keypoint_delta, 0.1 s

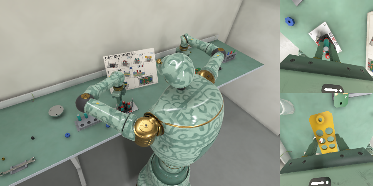R 368 819 1210, 0 100 0, 67 0 -74, 58. L -126 862 783, 0 100 0, 26 0 97, 20. Base. Camera 966, 1 71 71, 100 -2 0

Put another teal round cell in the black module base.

R500500500507499492493499507 L500505500494501480505501518 B500500500
